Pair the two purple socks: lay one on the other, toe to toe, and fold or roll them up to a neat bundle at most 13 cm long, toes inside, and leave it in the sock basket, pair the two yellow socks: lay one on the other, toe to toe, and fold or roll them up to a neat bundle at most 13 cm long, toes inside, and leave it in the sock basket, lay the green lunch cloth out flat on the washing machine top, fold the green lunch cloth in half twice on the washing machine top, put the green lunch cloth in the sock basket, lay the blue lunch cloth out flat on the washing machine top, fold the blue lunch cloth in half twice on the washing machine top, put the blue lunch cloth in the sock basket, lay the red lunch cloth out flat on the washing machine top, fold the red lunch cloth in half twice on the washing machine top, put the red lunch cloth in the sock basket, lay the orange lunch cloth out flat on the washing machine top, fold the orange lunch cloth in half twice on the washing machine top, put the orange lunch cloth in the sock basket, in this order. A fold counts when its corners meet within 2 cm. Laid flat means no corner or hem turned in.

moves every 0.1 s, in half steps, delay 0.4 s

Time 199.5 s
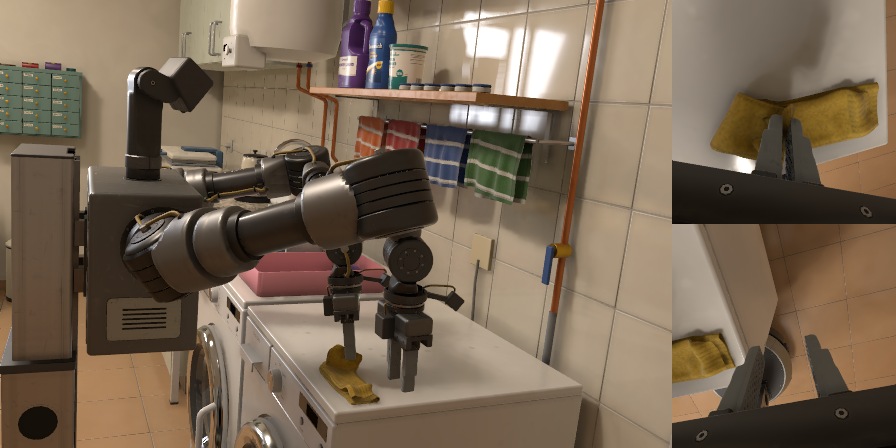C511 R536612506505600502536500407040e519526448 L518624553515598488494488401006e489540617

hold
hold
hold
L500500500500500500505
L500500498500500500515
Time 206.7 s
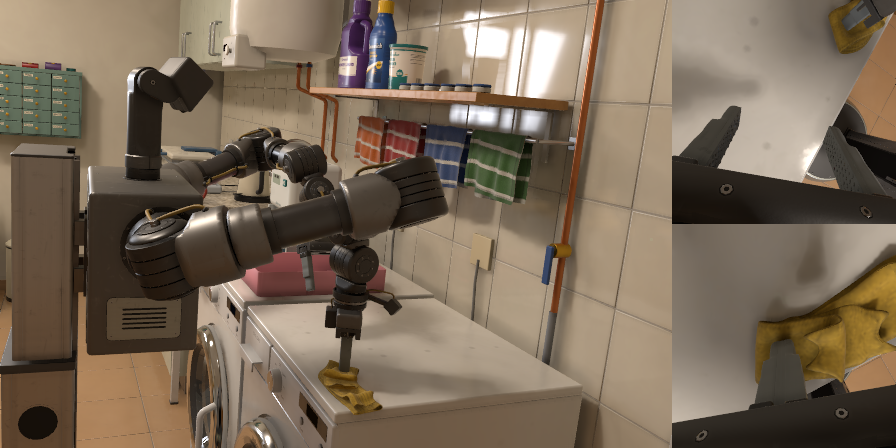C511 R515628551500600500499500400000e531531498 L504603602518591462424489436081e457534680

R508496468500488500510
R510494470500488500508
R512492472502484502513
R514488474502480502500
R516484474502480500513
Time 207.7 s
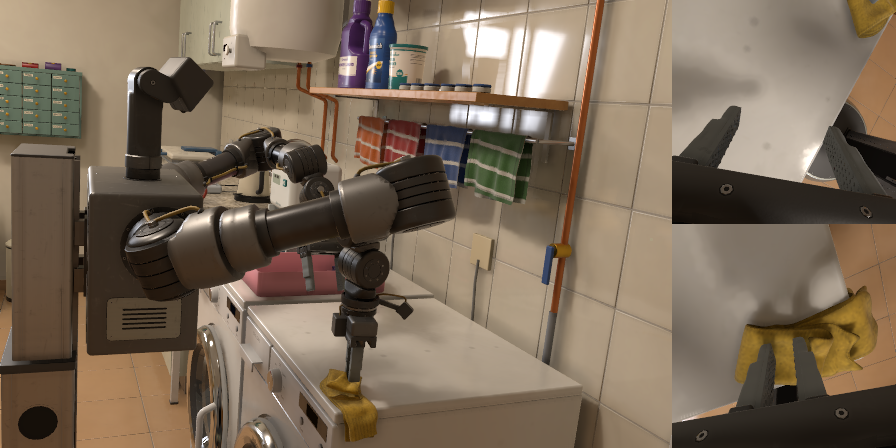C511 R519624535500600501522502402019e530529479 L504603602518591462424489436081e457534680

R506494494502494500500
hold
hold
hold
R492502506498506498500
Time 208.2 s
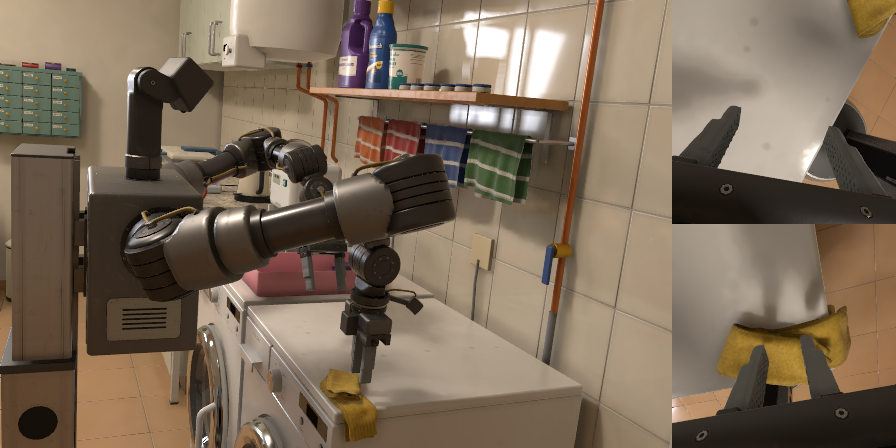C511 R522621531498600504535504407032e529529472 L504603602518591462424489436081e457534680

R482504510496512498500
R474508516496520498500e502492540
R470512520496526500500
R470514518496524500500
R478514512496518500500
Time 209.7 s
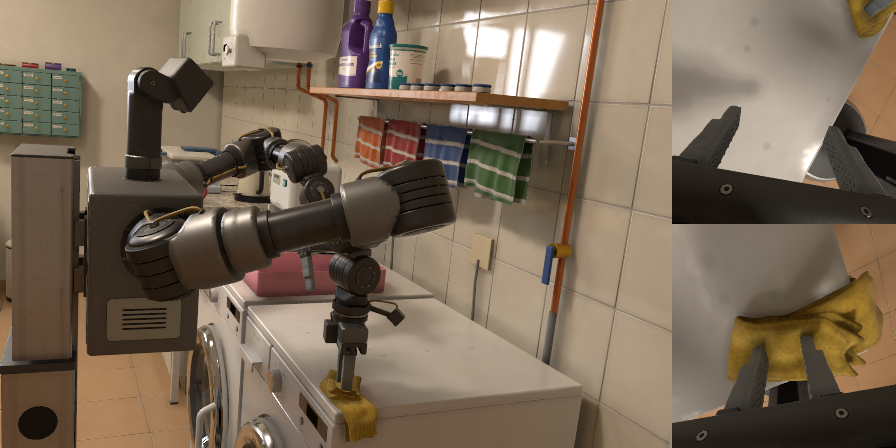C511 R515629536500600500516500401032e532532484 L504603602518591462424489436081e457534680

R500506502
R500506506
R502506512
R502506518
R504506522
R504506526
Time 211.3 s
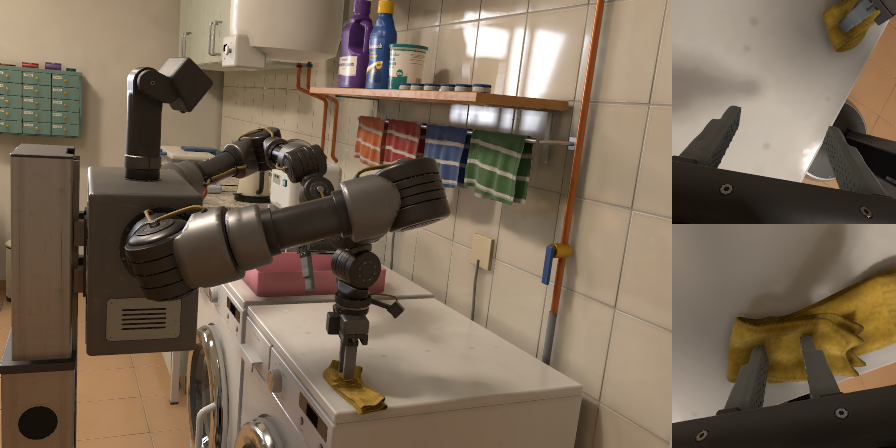C511 R516629550500600500516500401032e532532497 L504603602518591462424489436081e457534680

R502506526
R502506522
R502506516
R502506512
hold
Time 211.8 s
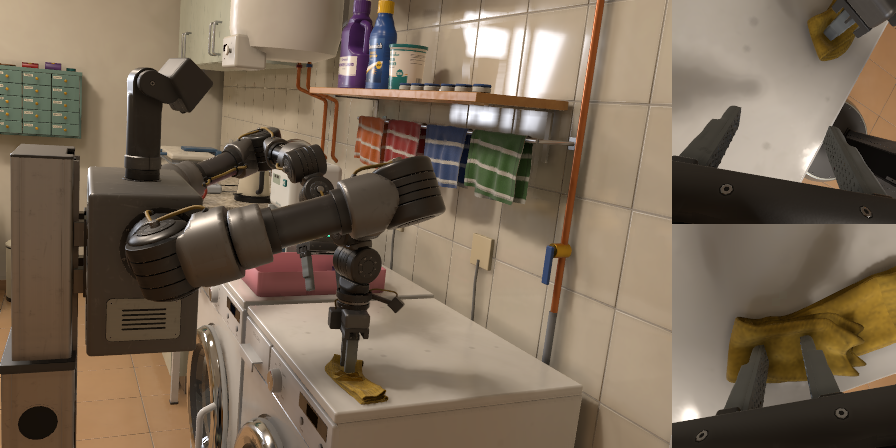C511 R517629558500600500516500401032e531532505 L504603602518591462424489436081e457534680

hold
hold
R500496500
R500486500
R502474498
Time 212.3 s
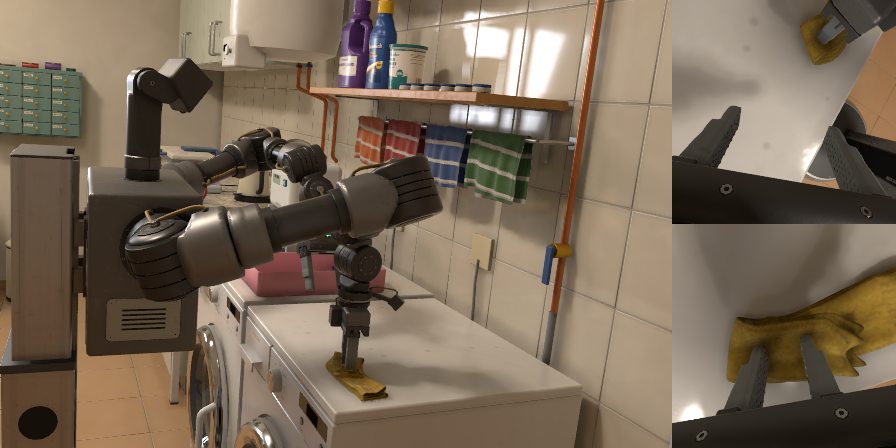C511 R517629560500600500516500401032e531533507 L504603602518591462424489436081e457534680

R502466498
R500466496
R502474494
R504486488500498500500
R508494482500496500500
R512500470502494500500
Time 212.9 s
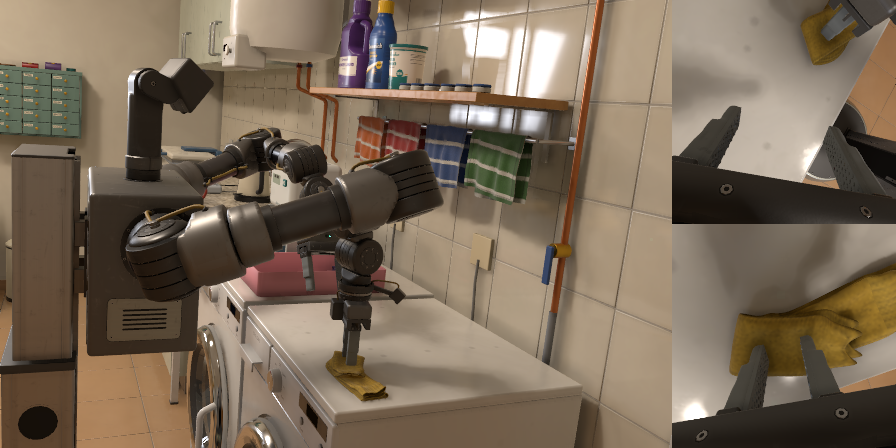C511 R517624560500600500516500401032e529528505 L504603602518591462424489436081e457534680

R514502458502490500500
R516502448502488502500
R520502444502486502500e502498438
R522502440502486500500
R520502442502486500500
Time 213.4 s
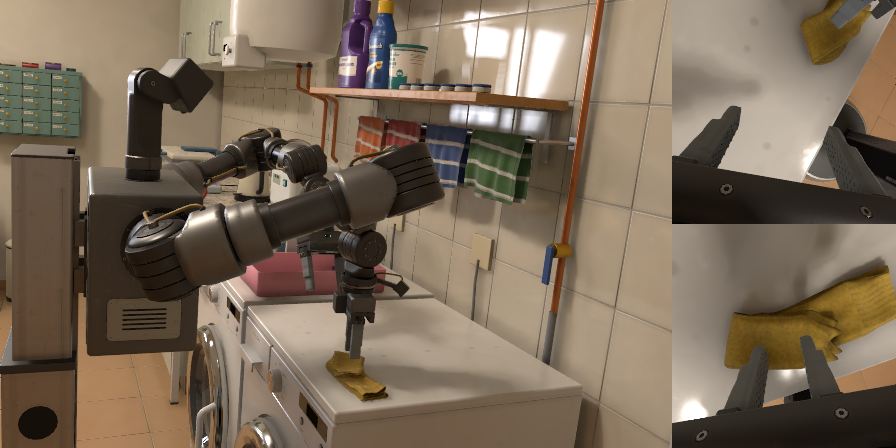C511 R519621555500600501519501402032e530528498 L504603603518591462424489436081e457534680

R516502446502488500500
R516502456502490502503
R512502466502492500500
R508502478502494500500
R502500488
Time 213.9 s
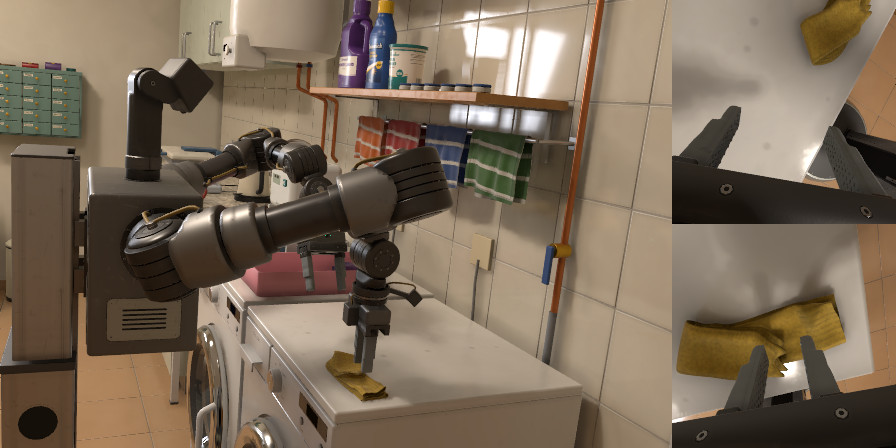C511 R524622541499600503531503405032e530528482 L504603602518591462424489436081e457534680

hold
hold
hold
hold
hold
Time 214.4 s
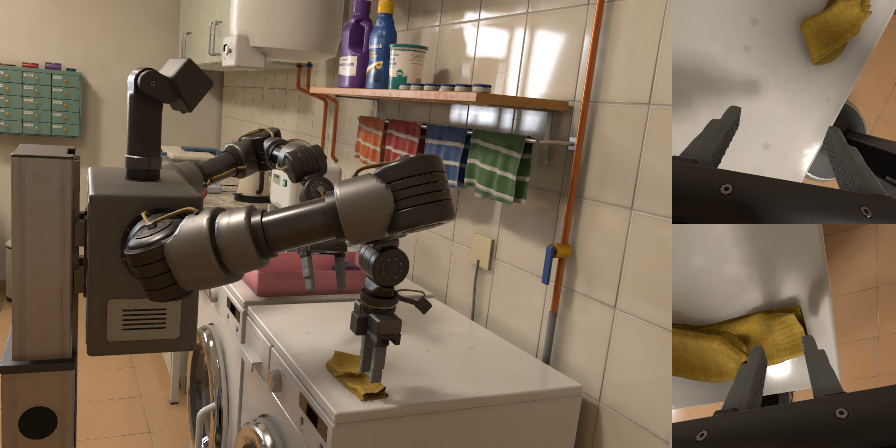C511 R526622534498600504536505407035e530529475 L504603602518591462424489436081e457534680

R502506500
R502512500
R502520500
R500526500
R500530500
R502528500
R502522502
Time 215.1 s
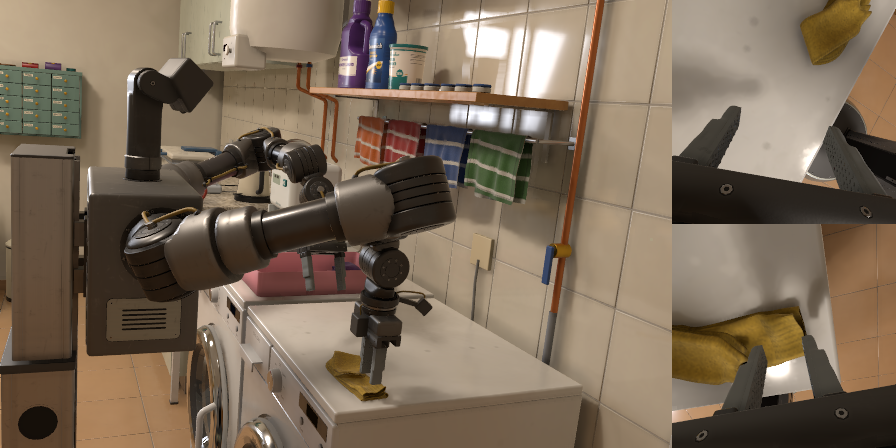C511 R526624534498600504536504407035e530531475 L504603602518591462424489436081e457534680

R500516500
R500508500502500500497
R500508500502500500490
hold
R498506502500500502496
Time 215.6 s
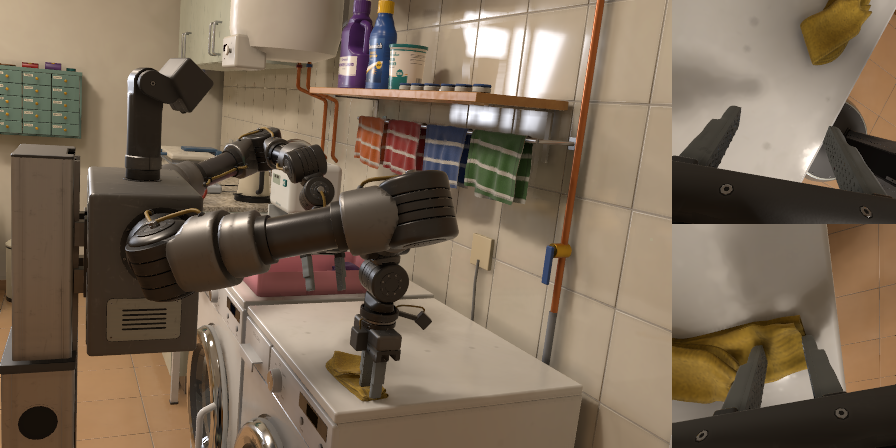C511 R527630535498600504536504407035e532535476 L504603602518591462424489436081e457534680

R498506504
R498506506500500500493e500496510
R496506506
R496506506500500500494
R496506508
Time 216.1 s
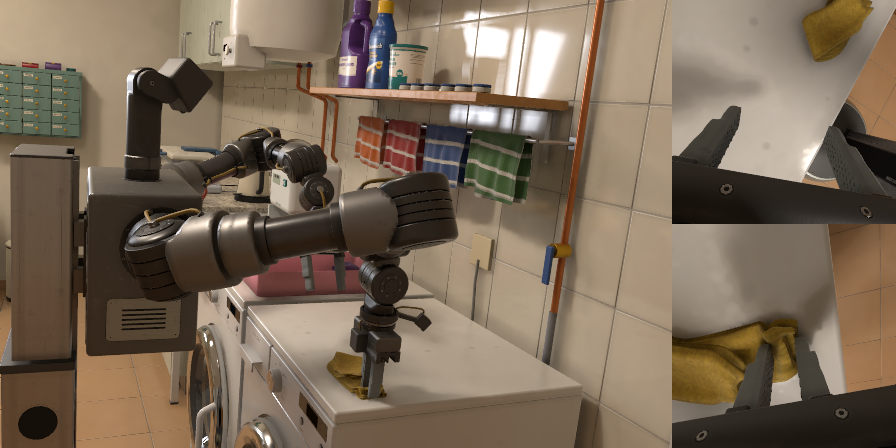C511 R527630535498600505536505407022e532535476 L504603602518591462424489436081e457534680

R498506508500500502496
R498506508
R498506506
R498506504
R498506504
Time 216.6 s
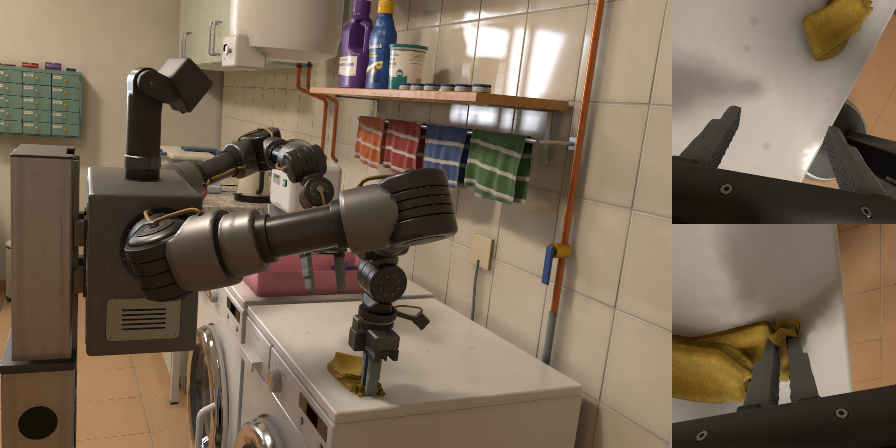C511 R526630536498600504536505407006e532534479 L504603602518591462424489436081e457534680

R498506502
hold
hold
hold
R498500502498500500500
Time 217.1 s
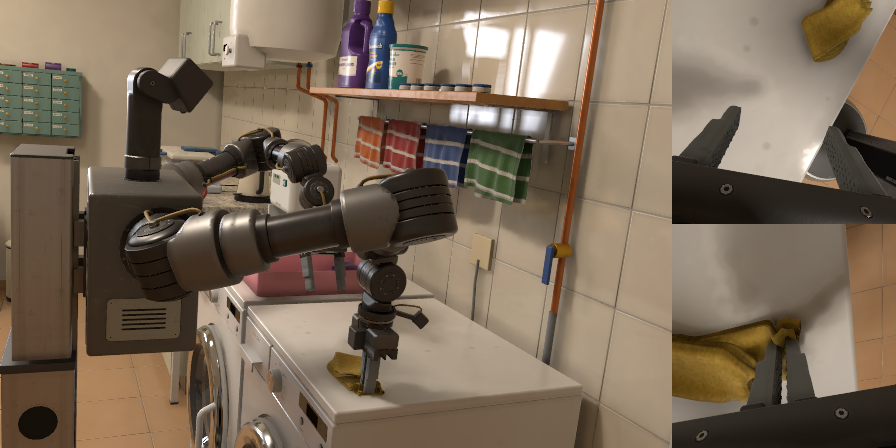C511 R526630538498600504536505407006e532534480 L504603602518591462424489436081e457534680

R498494504496500498500
R496484510492500496500
R494474512490502496500
R494470514488502496500
R494472514488502494500
R496476512490502496500
R498482506492500498500
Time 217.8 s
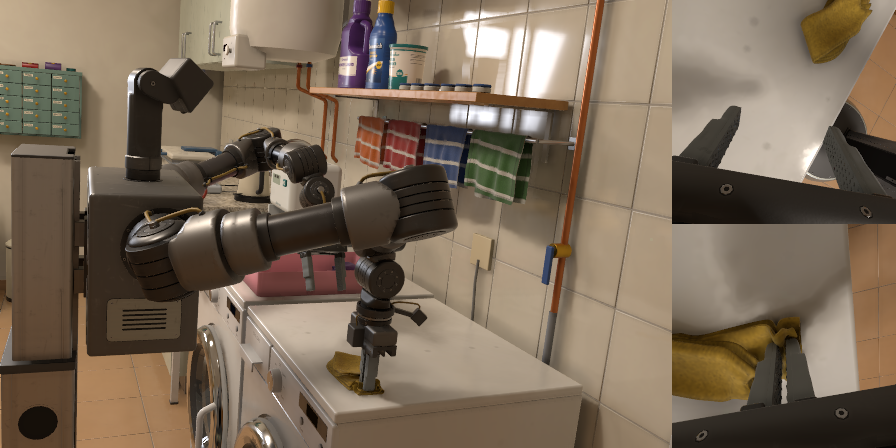C511 R525628539500600500536501407006e531531485 L504603602518591462424489436081e457534680

R498492502496500498500
hold
R500500500
hold
hold
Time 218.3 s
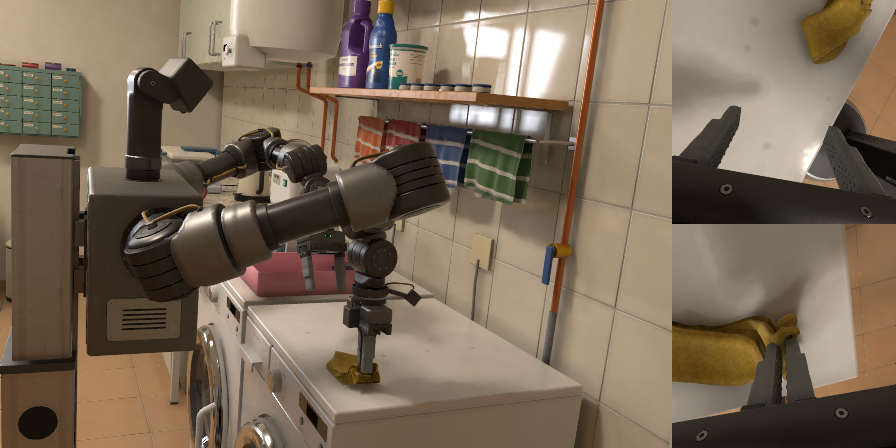C511 R524622542503600492535492407006e530526493 L504603603518591462424489436081e457534680

hold
hold
R498496502498500500500
R496490506496502500500
R496484512494502498500
R494480516490504496500
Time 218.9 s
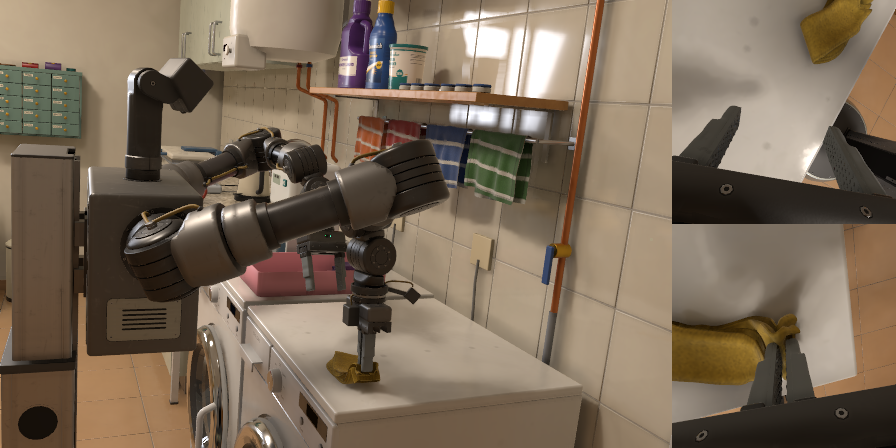C511 R524622542503600492535491407006e530526493 L504603602518591462424489436081e457534680

R492478520488504494500e476462556
R492476522486504494500e468454562
R492480522486504494500e470462562
R492486522488506496500e476480558
R492494520488506496500e478488556
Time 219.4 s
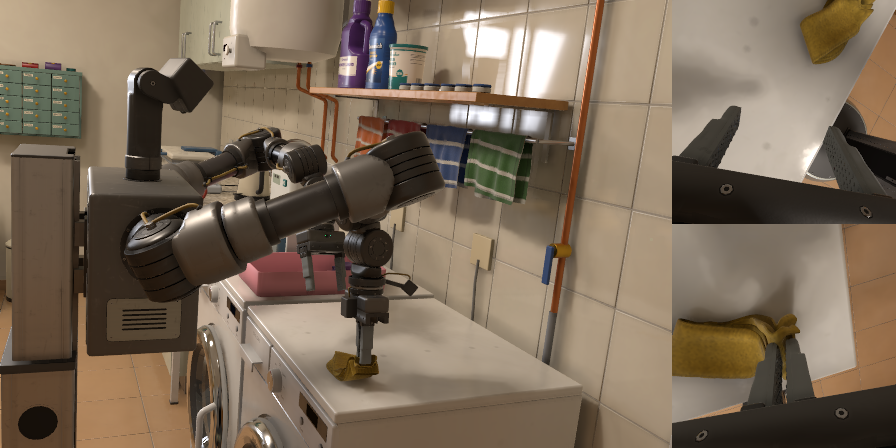C511 R523618545505599485532484407006e527521501 L504603602518591462424489436081e457534680

R492498520488506496500e476492560
R492502522486506496500e473492564
R492502522486506494500e471494566
R492502522486506494500e472500562
R492504522486506496500
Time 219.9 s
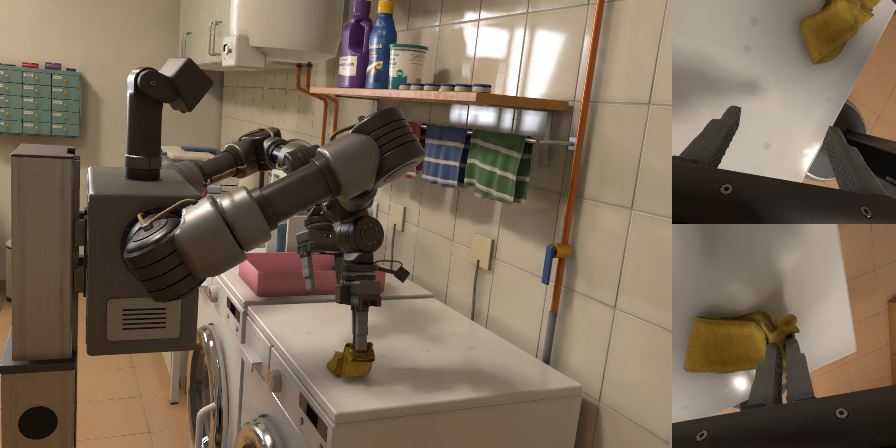C511 R521615549508596475528474408006e521516513 L504603602518591462424489436081e457534680

R494506522488506496500
R494506520488506496500
R492510520488506498500
R492514520490508498500
R494516520490508498500
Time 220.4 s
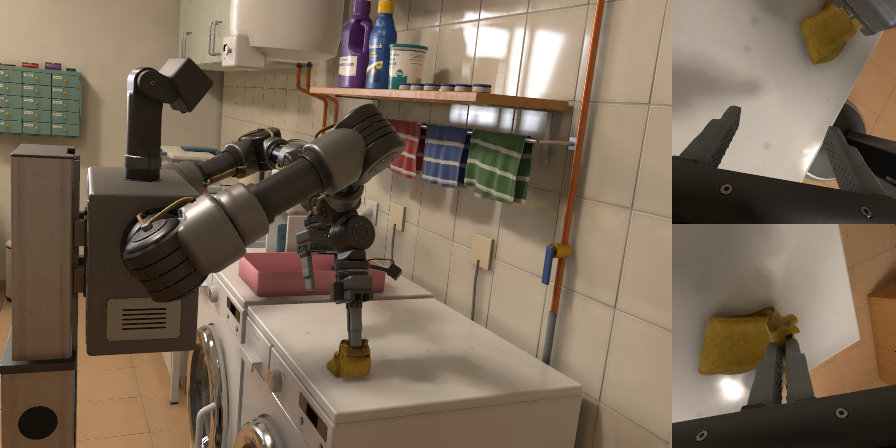C511 R519616556510592462521461410006e514516531 L504603602518591462424489436081e457534680

R496518518490508496500
R496516512492506498500
R496512510496504498500
hold
hold
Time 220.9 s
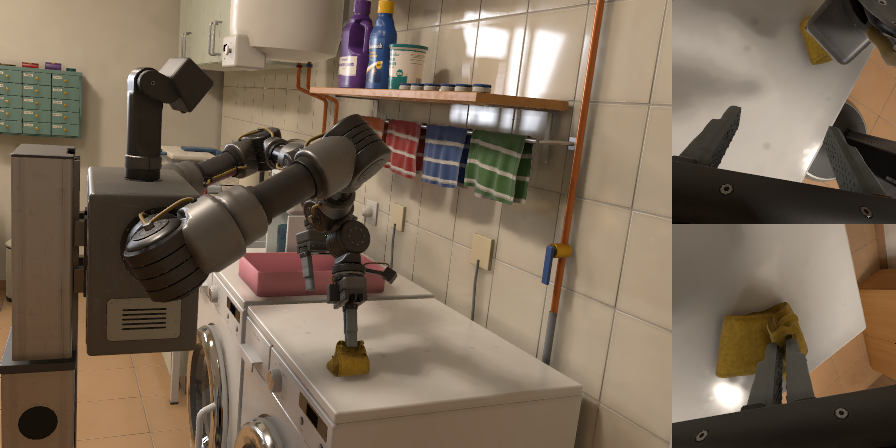C511 R518620561509588453514452414006e509522543 L504603602518591462424489436081e457534680

hold
R500500500 L496500508500502500504
L494500520500506498508
R500502502 L490500534502512498500
R500504502 L486500546504516500511
